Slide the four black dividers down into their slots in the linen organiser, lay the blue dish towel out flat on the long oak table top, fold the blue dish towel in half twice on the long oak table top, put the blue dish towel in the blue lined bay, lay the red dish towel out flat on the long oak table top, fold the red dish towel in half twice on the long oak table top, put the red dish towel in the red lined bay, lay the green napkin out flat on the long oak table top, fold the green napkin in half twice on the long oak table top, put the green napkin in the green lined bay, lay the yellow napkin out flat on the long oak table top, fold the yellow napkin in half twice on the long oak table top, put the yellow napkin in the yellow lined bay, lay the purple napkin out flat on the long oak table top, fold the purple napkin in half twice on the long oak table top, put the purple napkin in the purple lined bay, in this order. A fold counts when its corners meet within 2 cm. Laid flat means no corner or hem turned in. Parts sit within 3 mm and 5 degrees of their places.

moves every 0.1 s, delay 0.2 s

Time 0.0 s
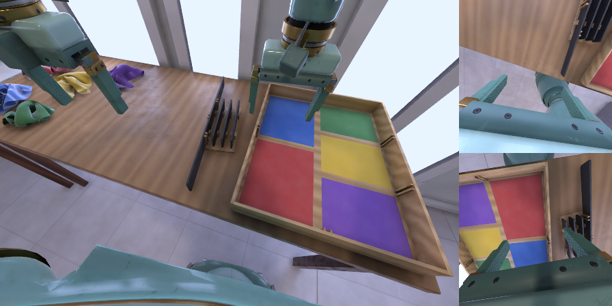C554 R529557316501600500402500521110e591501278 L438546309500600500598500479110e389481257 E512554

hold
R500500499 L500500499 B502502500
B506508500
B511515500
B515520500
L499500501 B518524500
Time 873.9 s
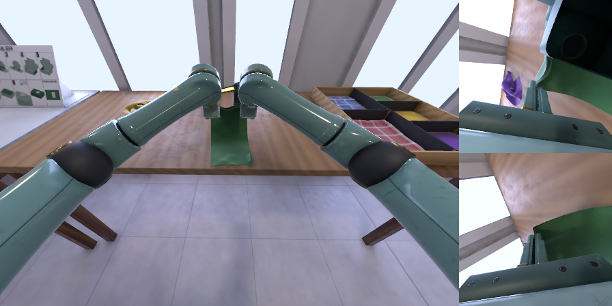C542 R516565386497561579495579439003e571552298 L489565386503562579504579438002e434552298 E500542

hold
R500500501 L500501501
R500502502 L501502502
R500504494498500500500 L501504495499501500500
R499504483496500500500 L500505485497501500500
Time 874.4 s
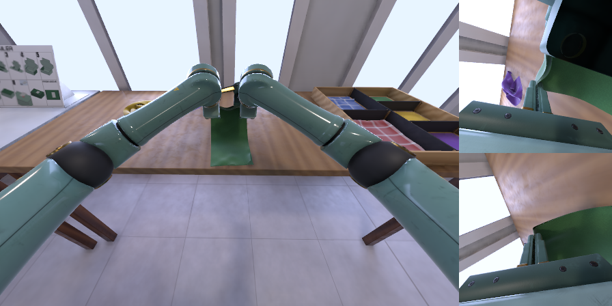C542 R516565386497561579495579439003e571552298 L489565386503562579504579438002e434552298 E500542

R499504477496500500500 L499505478496500500500
R500505475496500499500 L500506475495500500500
R500508475495499500500 L500508475495500500500
R500510476495500500500 L500509476495500500500
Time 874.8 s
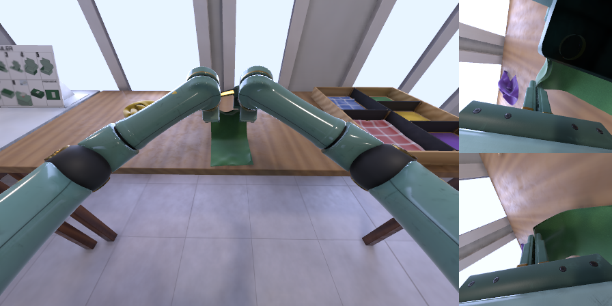C542 R515567381496564577495577436003e573554297 L489567381504564577504576436002e432554298 E500542

R501512477496500500500 L500510476496500500500
R500513478496500500500 L500511476496500500500
R500513479496500500500 L501513477496500500500
R500512480496500500500e507504498 L500513480496500500500
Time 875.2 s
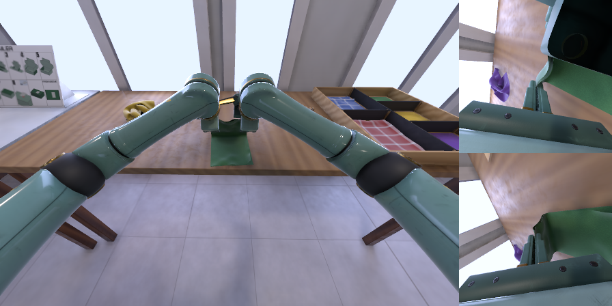C542 R515572370496568573496573431003e577557296 L489571371504569572504572431002e428558296 E500542

R500509485 L500510485
R500506490498500500500 L500506490498500501500
R500503494 L500503495
hold
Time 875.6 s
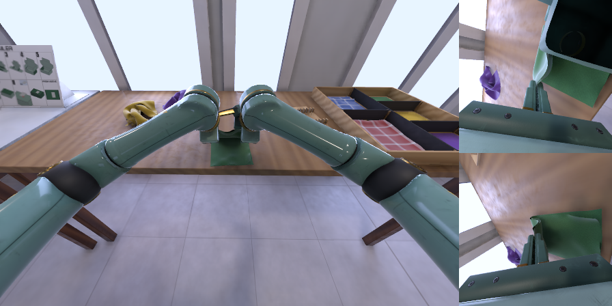C542 R515576362496572570496570428003e580560295 L489576362504572569504569428002e425561295 E500542

hold
hold
hold
R500500498 L500500497
R501502495 L501502494
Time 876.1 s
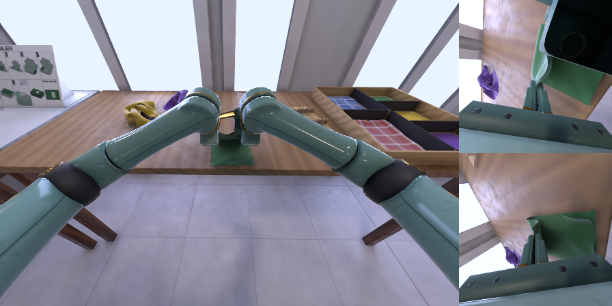C542 R515577361496573569496569427003e580560294 L489577361504573568503568427002e425562294 E500542

R501505491500499499500 L501505490499499500500
R502508487499498499500 L501507486
R502509485499498500500 L501508484499498500500
R502508484 L502509484
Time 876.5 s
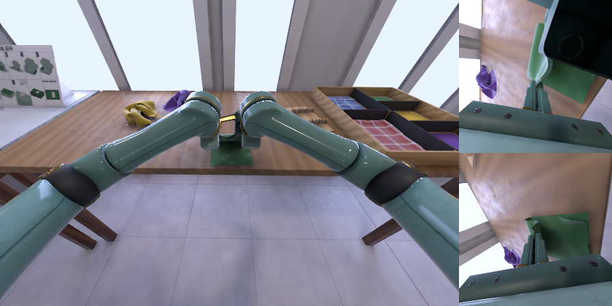C542 R516579358496573569497569427003e581561294 L489579358503573568504568427002e425563294 E500542

R501508485499499500500 L502509484499498500500
R501508486499498500500 L501508484
R501506490 L501506488499499500500
R500504494 L501503493
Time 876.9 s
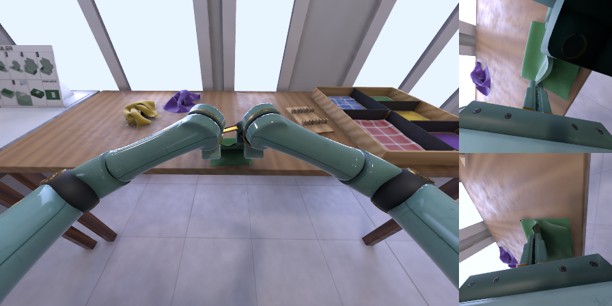C542 R516583352494574568499568426003e585564292 L490583351501574567506567426002e424566293 E500542

R500502497 L501501496
L500500498
hold
hold
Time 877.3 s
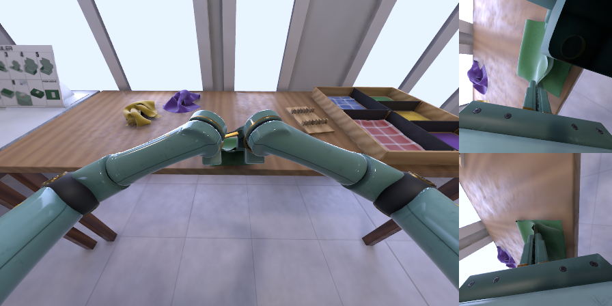C542 R517585350493574567499568426003e586565291 L490585349501574567506567426002e424567292 E500542

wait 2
R500499499501500500500 L500500499502500500500
R500499499503500500500 L500500499503500500500
R500500499506500500500 L500500500506499500500
R500500500509500500500 L500500500509499500500
R500500500510500501500 L500500499510500500500
